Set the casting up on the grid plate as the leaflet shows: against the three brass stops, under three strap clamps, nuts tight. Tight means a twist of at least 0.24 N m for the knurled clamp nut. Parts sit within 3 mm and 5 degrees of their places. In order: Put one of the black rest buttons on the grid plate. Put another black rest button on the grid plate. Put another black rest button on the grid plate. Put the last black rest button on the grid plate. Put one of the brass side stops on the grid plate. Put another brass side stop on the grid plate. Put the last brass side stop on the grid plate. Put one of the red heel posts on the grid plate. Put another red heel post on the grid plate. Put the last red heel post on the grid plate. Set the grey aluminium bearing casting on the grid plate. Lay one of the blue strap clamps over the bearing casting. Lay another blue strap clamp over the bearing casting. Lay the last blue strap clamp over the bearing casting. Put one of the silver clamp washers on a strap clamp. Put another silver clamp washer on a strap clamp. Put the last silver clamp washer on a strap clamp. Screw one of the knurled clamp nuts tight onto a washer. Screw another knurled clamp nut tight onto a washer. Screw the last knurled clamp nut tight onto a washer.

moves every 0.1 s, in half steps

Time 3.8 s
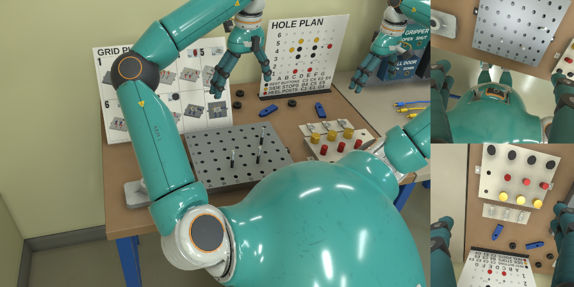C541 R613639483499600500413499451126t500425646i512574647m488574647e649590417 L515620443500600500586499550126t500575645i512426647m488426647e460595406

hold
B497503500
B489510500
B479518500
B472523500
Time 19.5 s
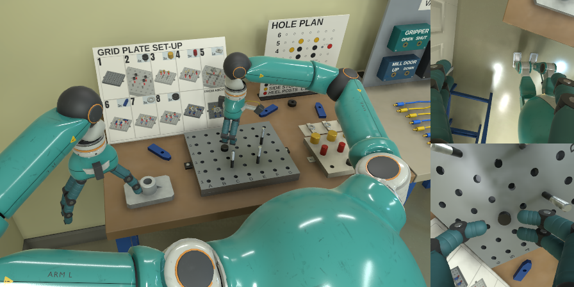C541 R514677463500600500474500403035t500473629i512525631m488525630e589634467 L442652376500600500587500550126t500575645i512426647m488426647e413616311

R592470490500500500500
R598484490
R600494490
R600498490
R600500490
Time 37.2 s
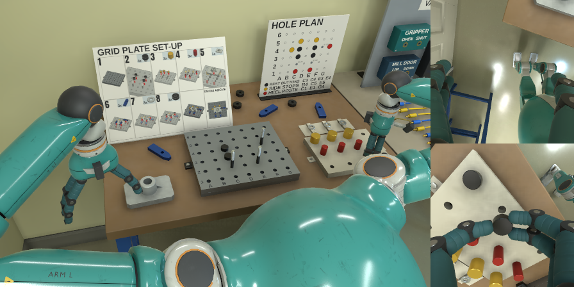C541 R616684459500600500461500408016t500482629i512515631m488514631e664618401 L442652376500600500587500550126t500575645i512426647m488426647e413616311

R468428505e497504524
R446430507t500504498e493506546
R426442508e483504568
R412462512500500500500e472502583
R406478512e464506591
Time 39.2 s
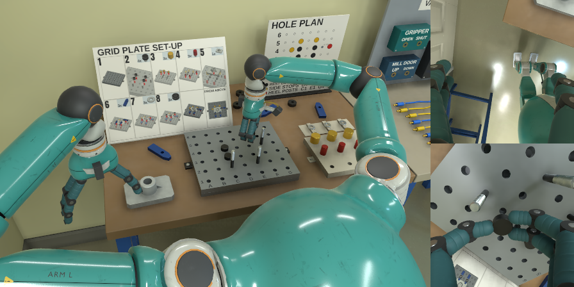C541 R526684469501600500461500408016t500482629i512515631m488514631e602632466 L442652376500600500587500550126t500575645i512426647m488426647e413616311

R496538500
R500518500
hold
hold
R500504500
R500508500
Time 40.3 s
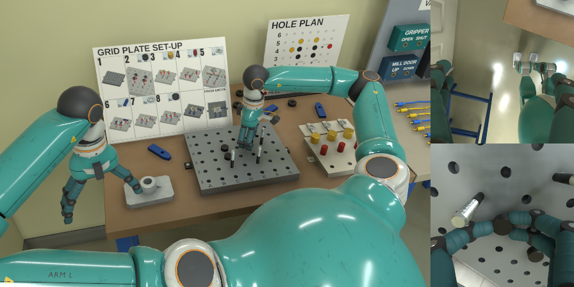C541 R526690469500600500461500408016t500482629i512515631m488514631e601635466 L442652376500600500587500550126t500575645i512426647m488426647e413616311

hold
R500502500
R500508500
R502512500
R502512502
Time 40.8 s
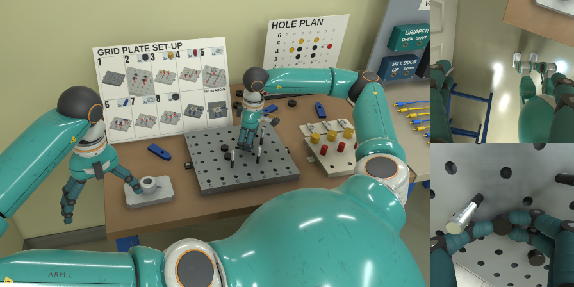C541 R526692469500600500462500408016t500482629i512515631m488514630e602636466 L442652376500600500587500550126t500575645i512426647m488426647e413616311

R500508502
hold
hold
R502502500
hold
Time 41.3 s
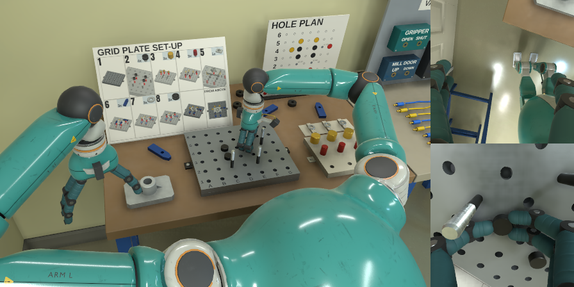C541 R526693469500600500461500408016t500482629i512515631m488514630e602636466 L442652376500600500587500550126t500575645i512426647m488426647e413616311

Rt500503499i500497498m500496498
R500500502t500501500i500499500m500499500
Rt500499500i500501500m500501500
Rt500498500i500502500m500502500
R500500500t500497500i500504500m500504500
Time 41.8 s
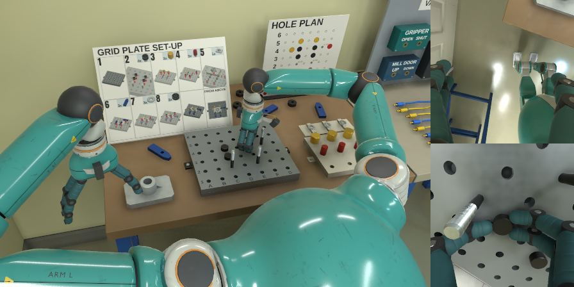C541 R526693469500600500461500408019t500480630i512517631m488515631e602636466 L442652376500600500587500550126t500575645i512426647m488426647e413616311

Rt500495500i500505500m500505500
R500496498t500493500i500509500m500509500
R500480498t500495500i500507500m500508500
R502460500
R510436500500496500500
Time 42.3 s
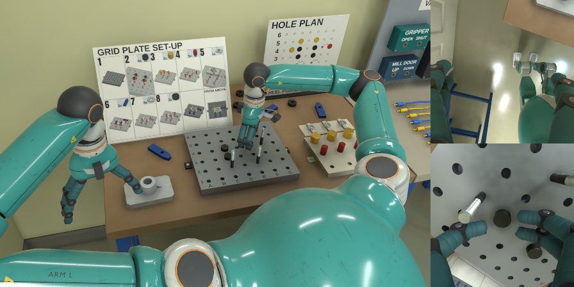C541 R527686469500600500462500408034t500473629i512525631m488525631e602635466 L442652376500600500587500550126t500575645i512426647m488426647e413616311

R526420499500492500500e522462490
R550424497500488500500e544460483
R574438496500482500500
R590460494498478500500
R598474492498476500500
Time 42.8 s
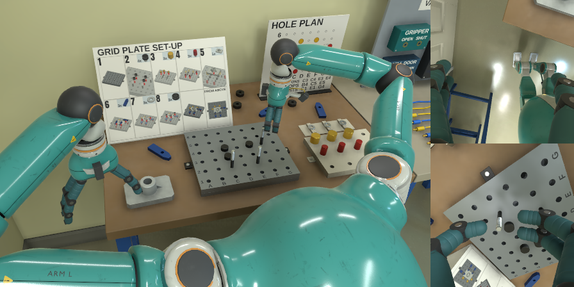C541 R545670468499600500477500403035t500473630i512526631m488525631e616626461 L442652376500600500587500550126t500575645i512426647m488426647e413615311

R602488492500474500500
R604496492500474500500
R604500494498474498500
R604500494498474498500
R602500494500474500500
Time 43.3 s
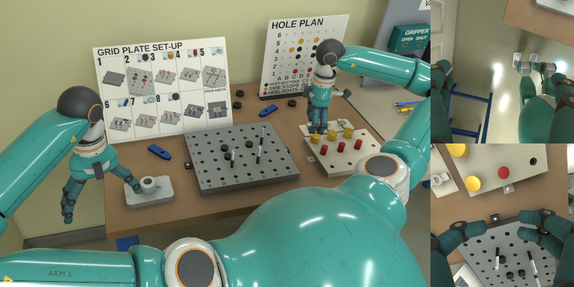C541 R574669467499600500502500400035t500473630i512526631m488525631e642623444 L442652376500600500587500550126t500575645i512426647m488426647e413615311

R602500492500474500500
R604500492500474498500e562486409
R604500492498474498500
R604500492498474500500
R604500494500474500500
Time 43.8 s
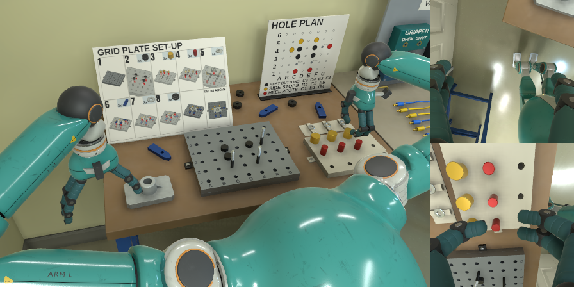C541 R602669465499600500526500403035t500473630i512526631m488525631e659618418 L442652376500600500587500550126t500575645i512426647m488426647e413615311

R602506494500474500500
R602514494500474500500e522502424
R598528494500474498500e517506434
R588542494500478498500e513506444
R566558495500484500500e507504462
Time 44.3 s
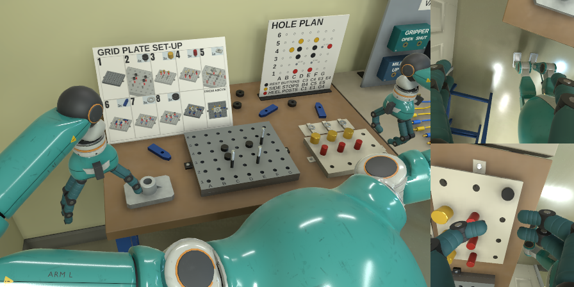C541 R628677464499600500547500412035t500473630i512526631m488526631e664619398 L442652376500600500587500550126t500575645i512426647m488426647e413615311

R542568497500488500500e502504482
R520558498e502502494
R506540500
R500520500
hold
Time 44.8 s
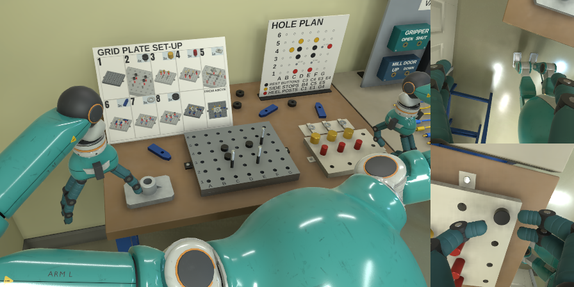C541 R632688464499600500550500414035t500473630i512526631m488526631e665619396 L442652376500600500587500550126t500575645i512426647m488426647e413615311

hold
hold
R498518500
R496534500
R496534498
R498524498
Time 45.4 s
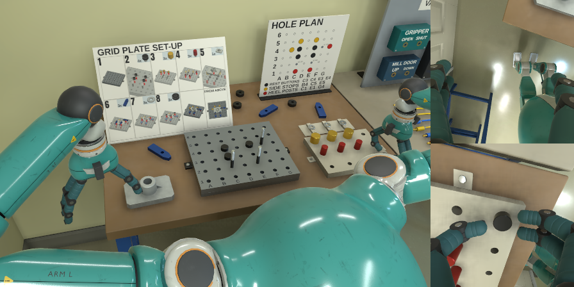C541 R632694463500600500550500414035t500473630i512526631m488526631e665619397 L442652376500600500587500550126t500575645i512426647m488426647e413615311

R500512500
R500504500
hold
hold
Rt500506500i500495500m500495500
hold
